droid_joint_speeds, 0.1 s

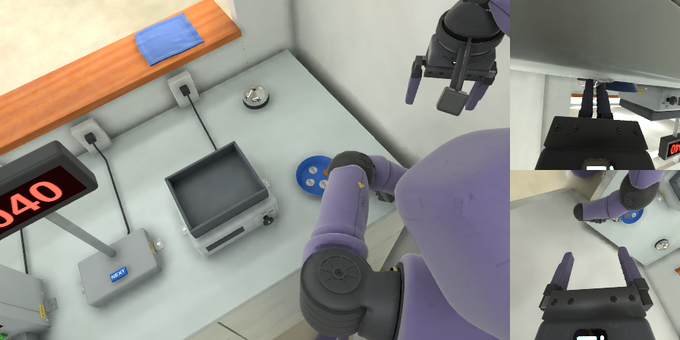R joints 135 -9 -86 45 -57 115 -117, 322 65 418, 0 0 -100, 0 100 0, 68. L joints 79 7 -123 78 50 -97 -31, 397 129 15, 37 70 -62, -88 47 0, 5. Torso joints 405. Camera -67 166 827, 46 27 -85, 27 -95 -15

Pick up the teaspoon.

[0.00, 0.00, 0.00, 0.00, 0.00, 0.00, 0.00, 0.00, 0.00, 0.01, 0.00, 0.01, 0.00, 0.00, 0.00, 0.97, 0.000]
